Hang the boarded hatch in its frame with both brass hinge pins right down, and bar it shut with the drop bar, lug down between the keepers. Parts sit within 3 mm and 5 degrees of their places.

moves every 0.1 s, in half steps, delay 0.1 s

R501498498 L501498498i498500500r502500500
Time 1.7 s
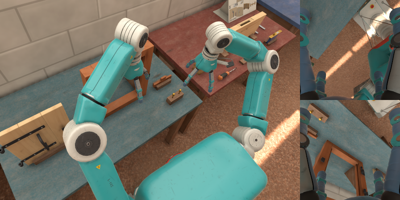C556 R571661390500600500416500446126t500427623i572500623m500572623r428500623e634643399 L500645362500600500584500554126t500573623i573500623m500427623r427500623e475627304

Li495500501r505500501
R501496498 Li480500505r520500505
Li480500504r520500504
Li480500503r520500503
Li485500501r520500501
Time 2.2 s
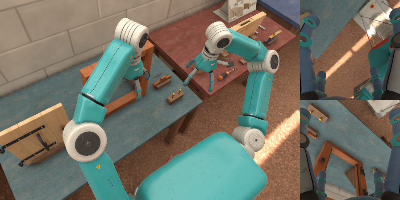C556 R571661390500600500416500446126t500427623i572500623m500572623r428500623e634643399 L500646362500600500584500554126t500573623i558500627m500427623r442500627e474627304

Li488500499r518500500
Li491500499r517500500
Li492500498r515500499
Li493500498r514500499
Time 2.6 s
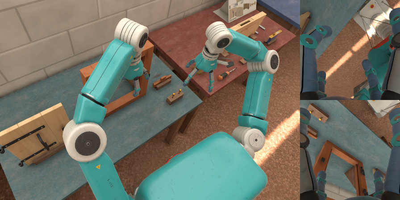C556 R571661390500600500416500446126t500427623i572500623m500572623r428500623e634643399 L500646362500600500584500554126t500573623i540500627m500427623r466500628e474627304

Li494500497r514500498
Li494500497r514500498
Lr513500497
Lr513500496
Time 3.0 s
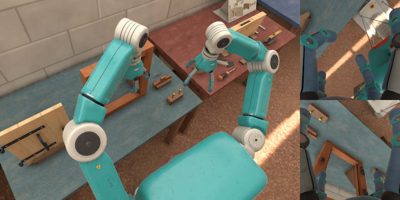C556 R571661390500600500416500446126t500427623i572500623m500572623r428500623e634643399 L500646362500600500584500554126t500573623i533500624m500427623r480500626e474627304

Lt500501500r511500497
L501494498r507500498
L502492497
hold
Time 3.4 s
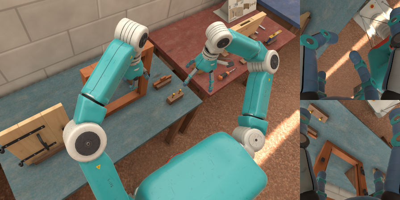C556 R571661390500600500416500446126t500427623i572500623m500572623r428500623e634643399 L500645362500600500584500554126t500574623i531500623m500427623r493500623e475627304

hold
hold
R501496498
R502488497e501492498 L502488497e502490497
R502474497e502476497 L502472497e503474495
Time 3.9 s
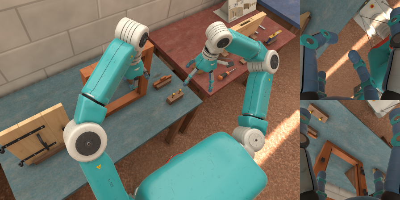C556 R571661390500600500416500446126t500427623i572500623m500572623r428500623e634642399 L500644362500600500584500554126t500574623i531500623m500427623r495500622e475626303

R502458497e501462496 L503458495e503460495
R502448497e499454494 L502448497e507456497
R499442497e497452493 L501442498e513454499
R500446500e496454495 L500446500e511454498
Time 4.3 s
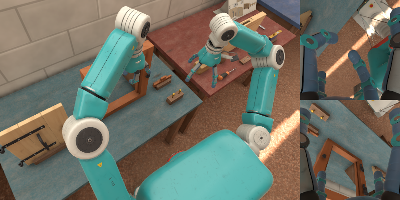C556 R571652389500600500416500446126t500427623i572500623m500572623r428500623e634635398 L500635361500600500584500554126t500574623i531500623m500427623r495500622e476619303

R501452498e499458497 L501450498e507456497
R501454498e502458497 L501454498e504458498
R500456500e502458497 L501456498e501460498
R500456500e501458498 L500456500e503460499
